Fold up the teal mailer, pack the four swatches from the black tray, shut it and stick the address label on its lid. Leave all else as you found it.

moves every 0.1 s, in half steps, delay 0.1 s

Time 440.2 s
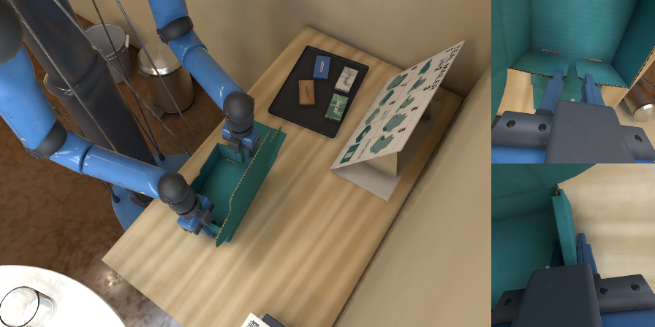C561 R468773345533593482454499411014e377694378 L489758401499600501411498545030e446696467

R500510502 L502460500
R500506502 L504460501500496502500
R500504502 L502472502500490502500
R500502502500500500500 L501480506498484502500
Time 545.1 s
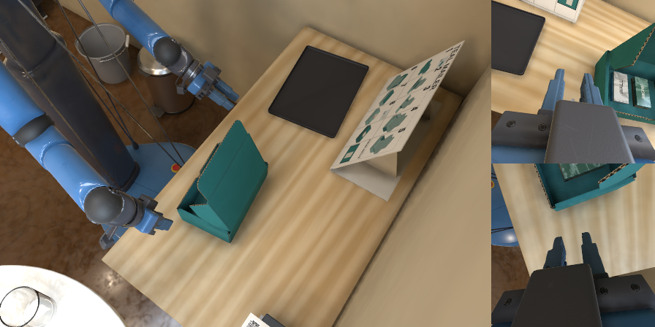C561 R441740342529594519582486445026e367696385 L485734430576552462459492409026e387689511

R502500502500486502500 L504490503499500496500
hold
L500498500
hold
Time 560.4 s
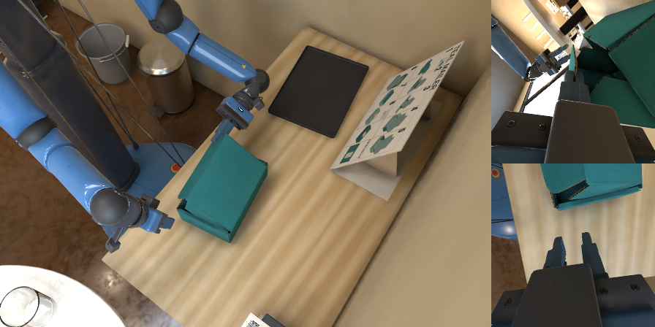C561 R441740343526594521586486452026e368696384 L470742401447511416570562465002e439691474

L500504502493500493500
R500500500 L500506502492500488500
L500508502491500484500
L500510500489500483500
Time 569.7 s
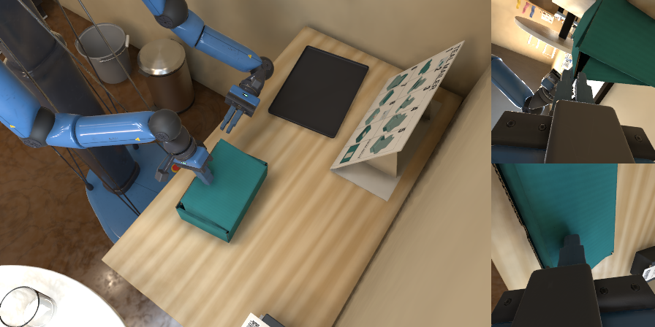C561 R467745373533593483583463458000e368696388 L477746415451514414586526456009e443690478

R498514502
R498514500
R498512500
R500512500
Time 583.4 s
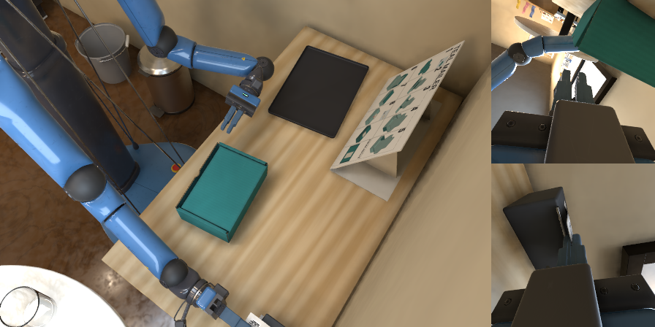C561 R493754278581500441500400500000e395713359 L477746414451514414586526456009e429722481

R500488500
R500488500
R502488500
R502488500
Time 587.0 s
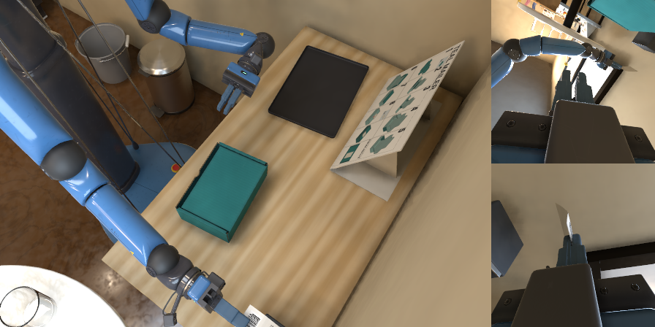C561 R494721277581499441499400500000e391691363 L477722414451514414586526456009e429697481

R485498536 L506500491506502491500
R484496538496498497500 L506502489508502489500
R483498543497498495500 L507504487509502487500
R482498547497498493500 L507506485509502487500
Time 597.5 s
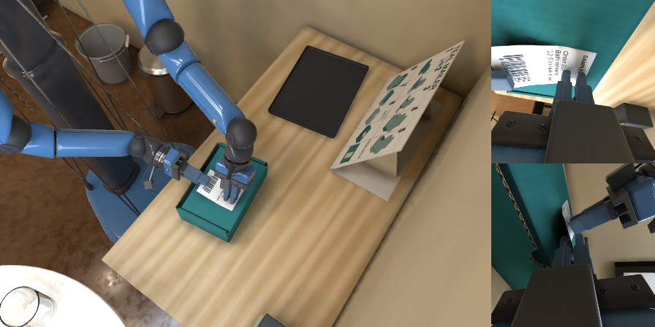C561 R466750374586517453515401492008e350698384 L481754362482593466588500453009e444682443

R491496504
R491496504
R491498504
R491498504
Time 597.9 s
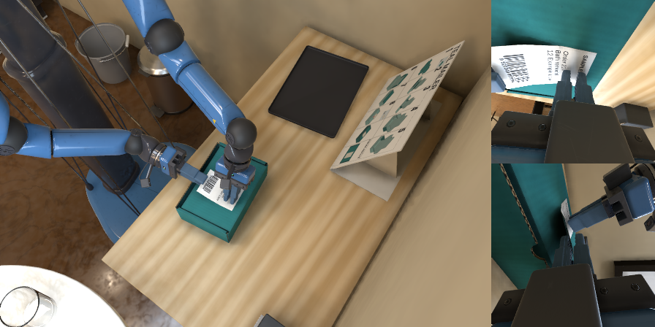C561 R464750375586517452515401492008e348697383 L481754362482593466588500453009e444682443

R491498504
R491498504
R491498506
R491498506
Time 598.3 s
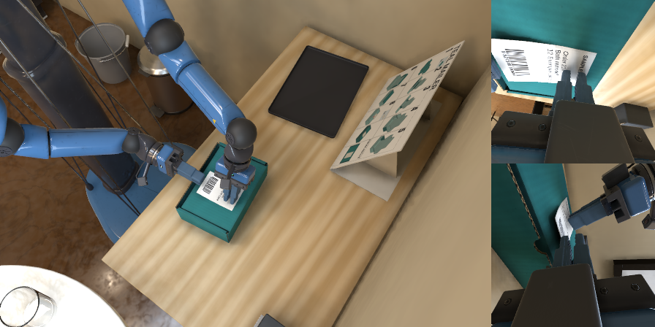C561 R461749376586517452515401492008e347697382 L481754362482593466588500453009e444682443

R491498506
R489498504
R489498504
R491498504
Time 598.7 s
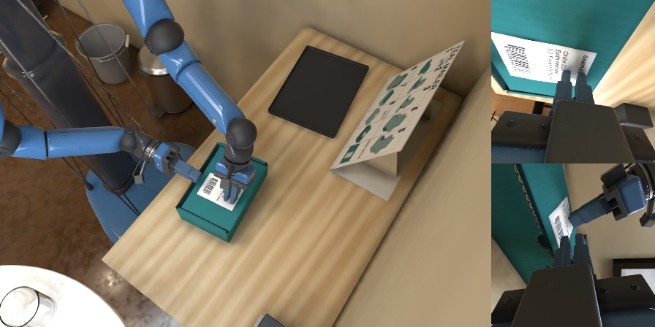C561 R459749377586517453515401492008e345696380 L481754362482593466588500453009e444682443

R491498504
R491498504
R491498506
R491500506
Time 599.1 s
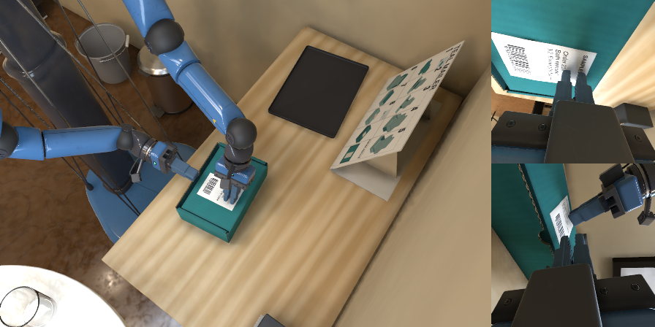C561 R457748379586517453515401492008e344696379 L481754362482593466588500453009e444682443

R491500504
R493498505
hold
hold
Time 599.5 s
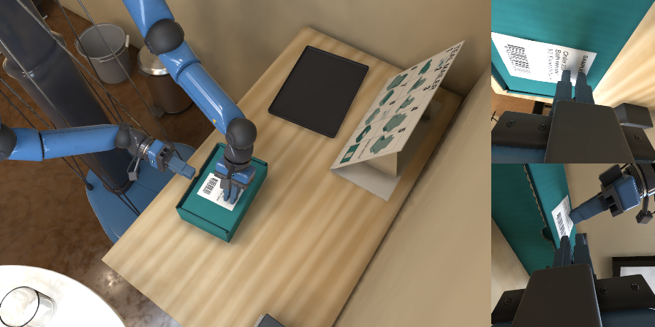C561 R455748380586517453515401492008e344696378 L481754362482593466588500453009e444682443

hold
hold
hold
R502500498
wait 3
R495496503500500500527 L498502502502500500500
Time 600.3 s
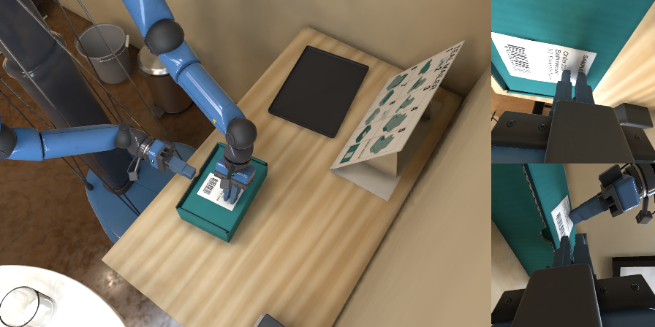C561 R456748379586517453515401492008e344696378 L481754362482593466588500453009e444682443

R489490506498500498500 L495498503
R486484509 L493494503
R484480509499498496500 L491492504
R484478507497498495500 L489494506
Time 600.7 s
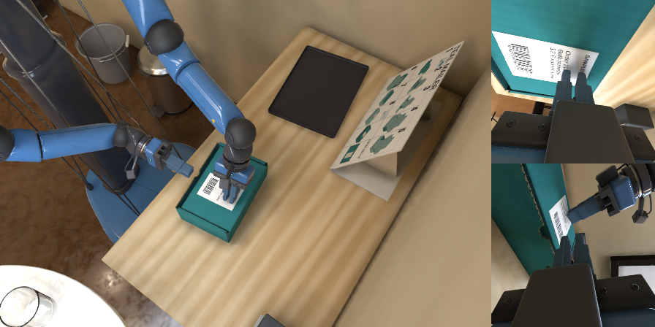C561 R453746381587515453513401493015e342695375 L481754363482593467588500453009e442683444

R485476505497500495500 L489494506
R487472505497500493500 L487494505
R485470501495500493500 L486496507
R487466502495500493500 L484498507
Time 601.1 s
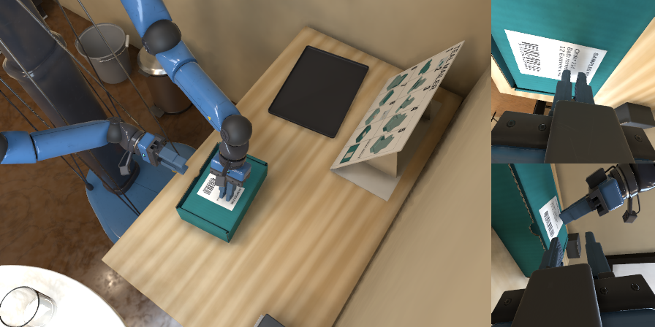C561 R450739382588510453509400496035e339694372 L477752365482593467588500453009e440685447

R490466500495500493500 L484500507
R490468500497500493500 L484504509
R490468500497500493500 L486504507500498500500
R494470501497500493500 L491504506
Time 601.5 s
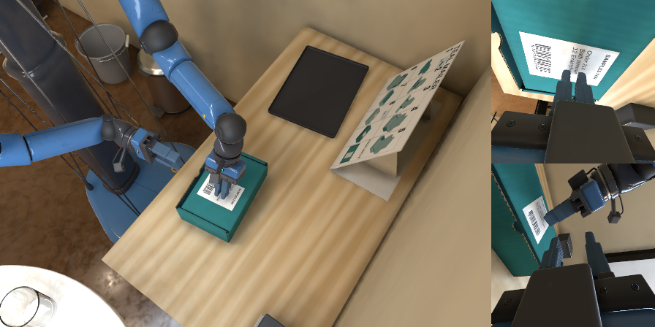C561 R447732382588504453504400498035e337693369 L474753366483593467588500453009e437687449

R494472499497500493500 L493504503
R496474499497500495500 L496504501
R498478500496500497500 L498504502
R498488500498500498500
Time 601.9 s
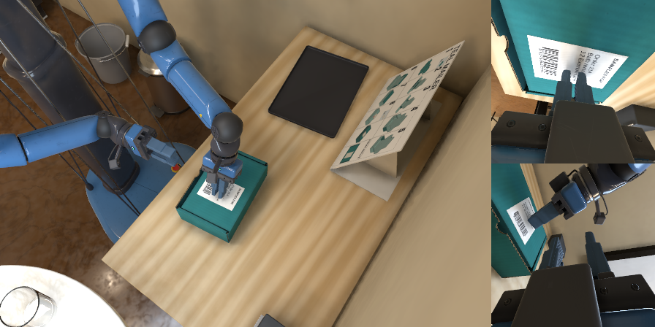C561 R446727382588501453501400500035e336692368 L473754367483593467589500454009e437688450

hold
hold
hold
L500502500
L500504500
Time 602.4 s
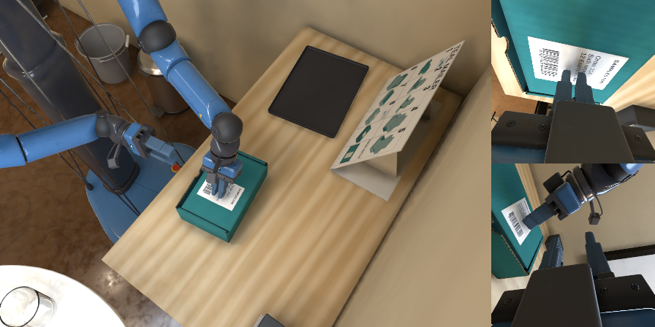C561 R446726382588500453500400500035e336692367 L473754367483593467589500454009e437688450

L500506500
L500506500
hold
hold
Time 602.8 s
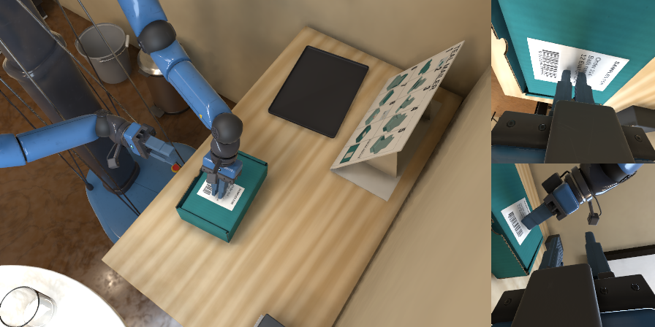C561 R446726382588499453500400500035e336692368 L473755367483593467589500453009e437688450

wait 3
L500506500
hold
hold
L500504500
hold
hold
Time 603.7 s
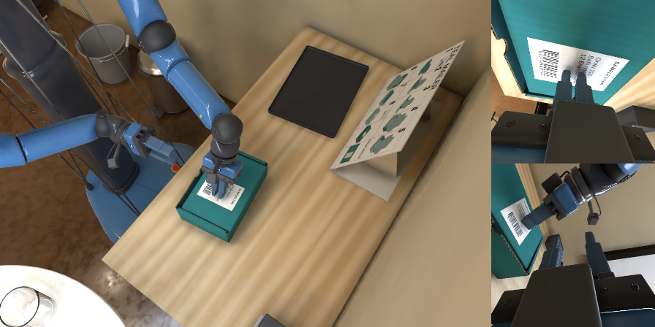C561 R446726382588500453500400500035e336692368 L473755367483593467589500453009e437688450

R499496496500500500540 L498500502
R495492493500500500540 L495494503500502500500
R492490490498500498540 L493492503
R490490490498500498540 L491492504
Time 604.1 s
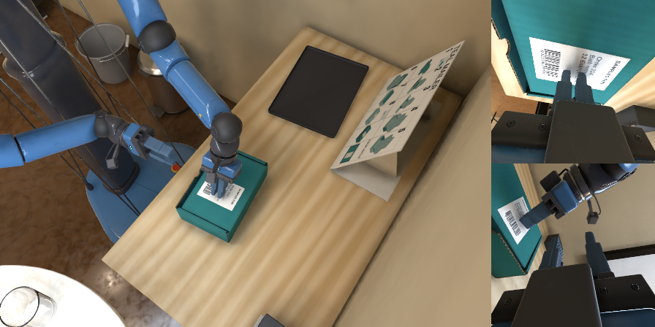C561 R445725380588499453499400501038e334691367 L472754367482593467588500453009e436688451

R488488489500500498540 L489492506
R486486489500500498540 L489492506500500502500
R484484487498500498527 L488494508
R486484487 L486496509
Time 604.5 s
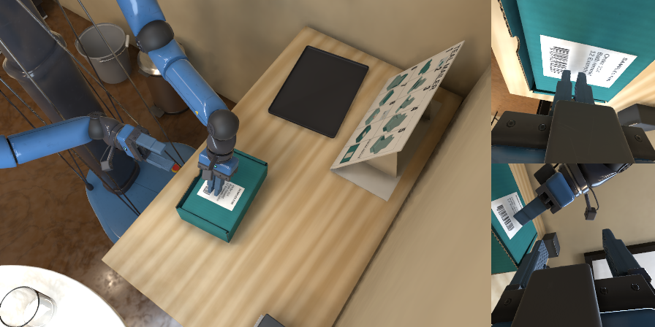C561 R442722378588497453498400501094e330689365 L470752369482593467588501453009e434690453

R487486485498500498500 L482498509
R487484485 L482500509
R486486487498500498500 L484504509
R486486487 L484506509
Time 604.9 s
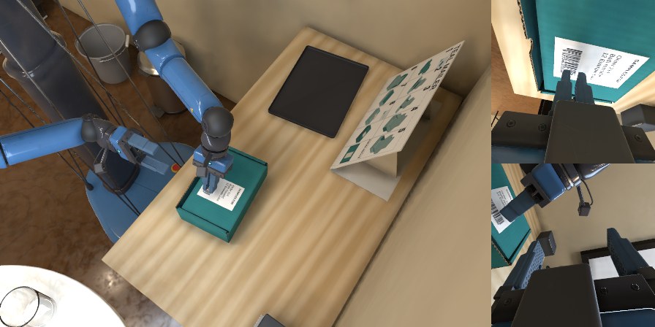C561 R439719374588496453496400502094e326687364 L466753371482593467588501453009e431692456

R490486488 L489504506
R490488490498500498500 L493506505
R492490490 L495506503
R493494493 L496506501
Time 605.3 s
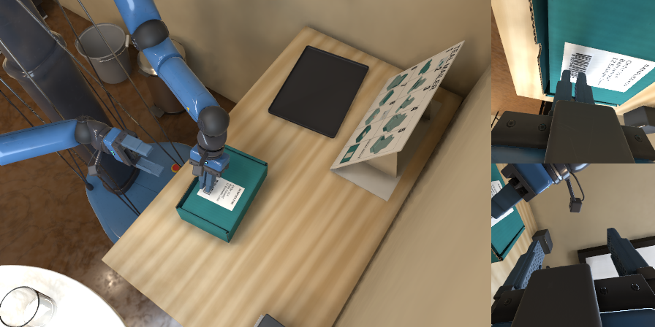C561 R437716372588494453495400503094e322685365 L464754372482593467588501453009e430692457

R495496497
hold
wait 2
L502500500
L500504500
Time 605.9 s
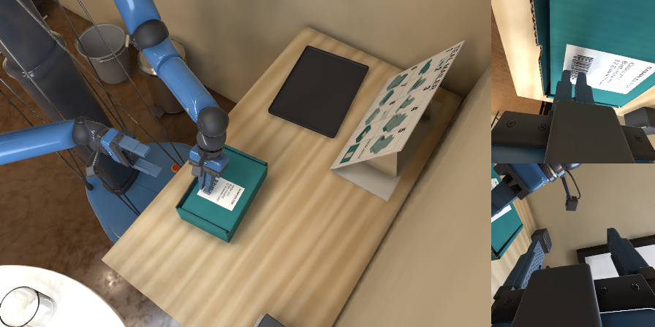C561 R437715372588494453495400503094e321685364 L464754372482593467588501453009e430692457

L500506500
L500506500
L500504500
L500506500
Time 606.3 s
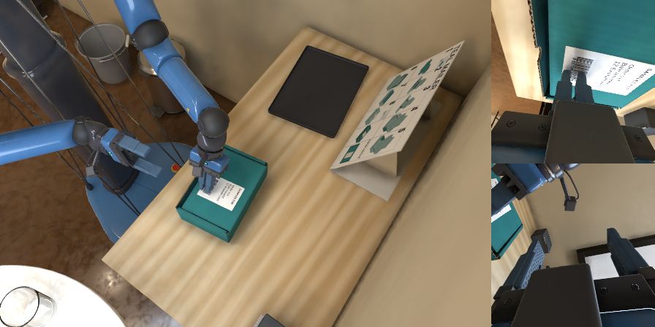C561 R436715372588494453495400503094e322685364 L464755372482593467588501453009e430692457

hold
hold
L500504500
hold
hold
L500506500
hold
hold
L500504500
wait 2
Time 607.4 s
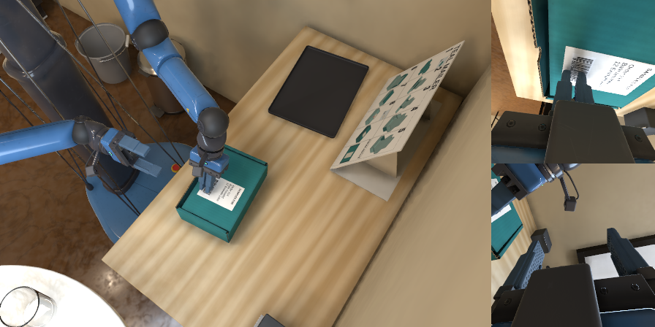C561 R436715372588494453495400503094e322685364 L464755372482593467588501453009e430692457

hold
L500494500
L500484500500500498500
L504478501
L505478503
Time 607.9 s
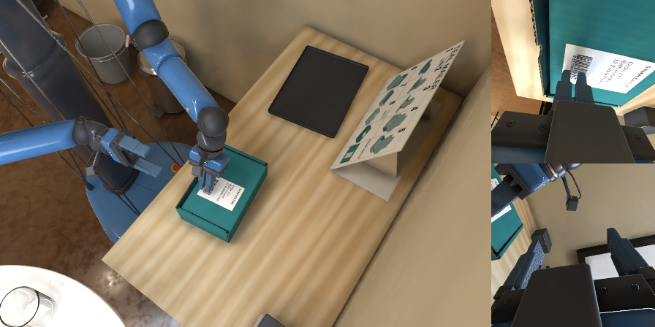C561 R437716372588494453495400503094e322685364 L464753372482593467588500453009e430693457

L509480506
L511482506
L507488506
hold
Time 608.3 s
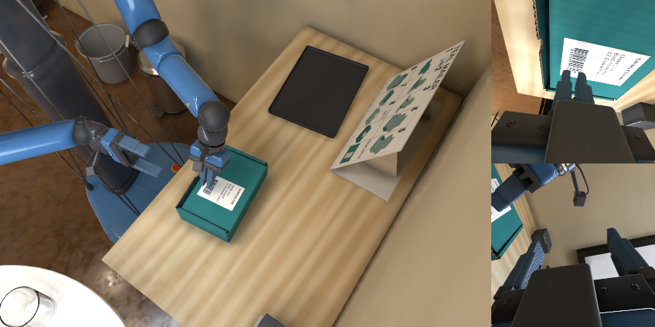C561 R437715372588494453495400503094e321685364 L466749373483593467588500453009e430693458

hold
hold
L502484509498500502540
L507468518498500502540
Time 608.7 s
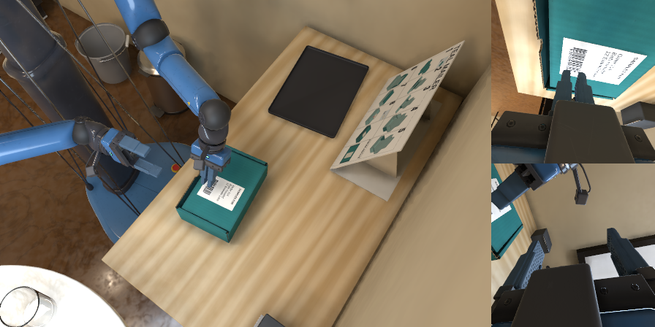C561 R437716371588494453495400503094e321685364 L466747374482593467588500453009e430693458

L507460524495500503540
R500500500 L509456528495500503540
L511454537493500503540
L512452541493500505540
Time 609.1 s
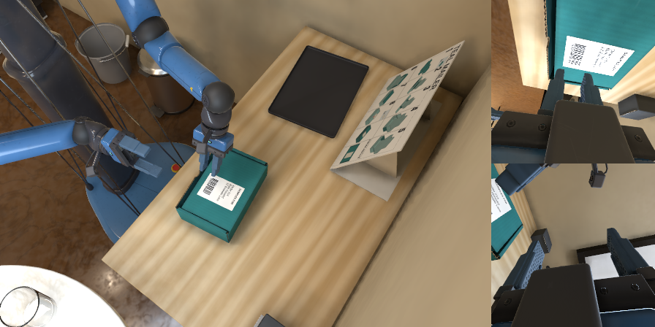C561 R437716371588494453495400503094e321685364 L468737380481591463588499453041e429694463

L511454547491500506540
L508454549491500506540
L508458553491500506500
L509462555491502506500
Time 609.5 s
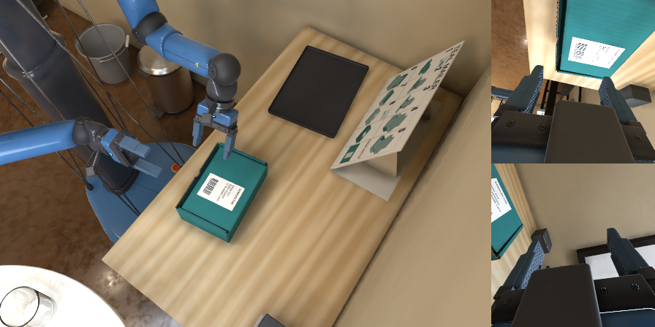C561 R437716371588494453495400503094e321685364 L471727391477587456588500453094e427696470

L509468555491502506500
L508474551493500505500
L507480544493500505500
L505484536495500503500
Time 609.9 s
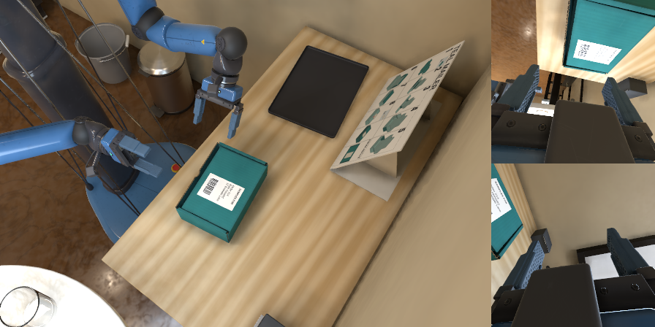C561 R437716372588494453495400503094e321685364 L473721402474583450588500453093e426697475

L502492519498500502500
L501498504
hold
hold
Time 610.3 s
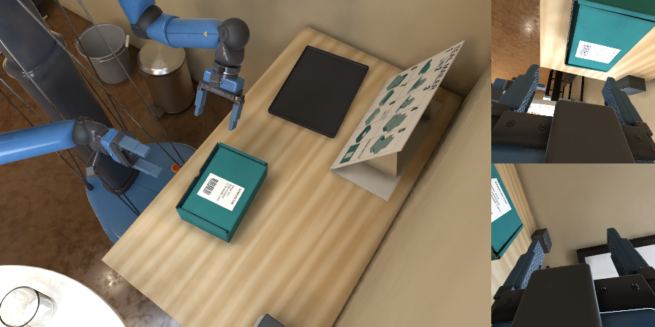C561 R437716371588494453495400503094e321685364 L473720405473582449588500453093e425697476

hold
hold
hold
hold
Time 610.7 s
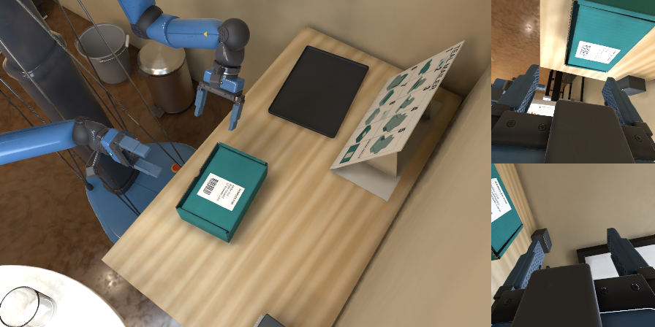C561 R437716372588494453495400503094e321685364 L473720405473582450588500453093e425697476

hold
hold
hold
hold
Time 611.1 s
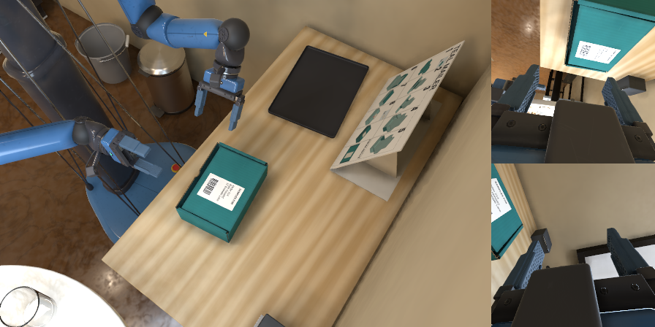C561 R437716372588494453495400503094e321685364 L473720405473582450588500453093e425697476

done
